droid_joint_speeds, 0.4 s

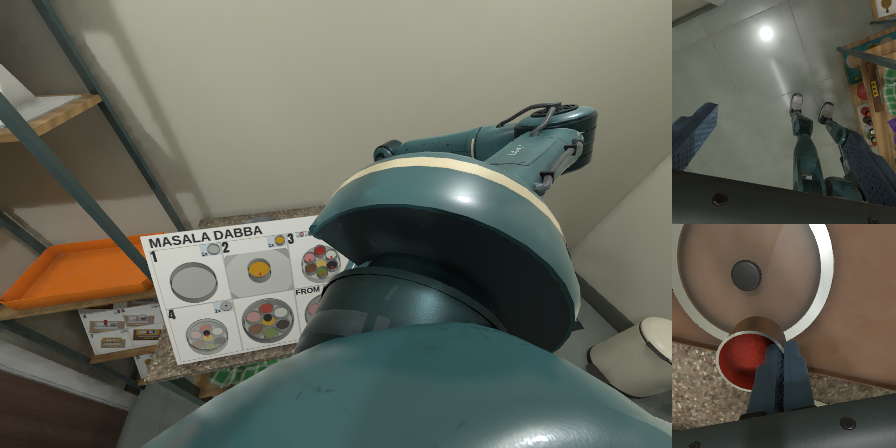R joints 83 120 -108 100 -90 65 -90, 165 -621 958, 1 0 -100, -94 35 -1, 3. L joints -26 133 34 94 128 -88 26, 439 330 1264, 0 0 -100, 0 -100 0, 110. Torso joints 505. Base. Head -66 43. Camera 63 -76 1438, 30 -67 -68, -91 -41 0

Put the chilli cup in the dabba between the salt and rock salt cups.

[0.05, -0.54, 0.06, -0.13, -0.02, 0.10, -0.27, 1.00, 0.01, 0.00, 0.00, -0.01, 0.00, -0.01, 0.00, 0.00, -0.004, 0.000, 0.000, 0.000, 0.00, 0.00]
